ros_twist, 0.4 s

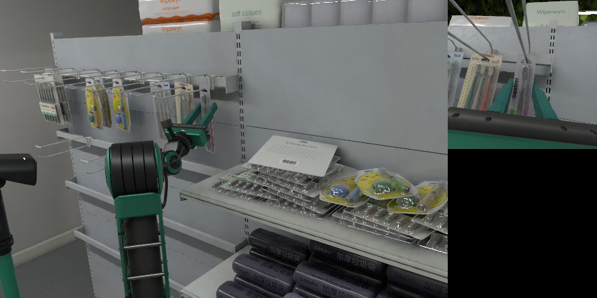R 807 268 204, 88 20 42, 22 -97 1, 42. Camera -167 -676 464, 71 64 -29, 66 -75 -6

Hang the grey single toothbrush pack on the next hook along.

twist: {linear: {x: -0.220, y: 0.003, z: 0.005}, angular: {x: 0.01, y: -0.01, z: 0.23}}
gripper: {position: 0.032}
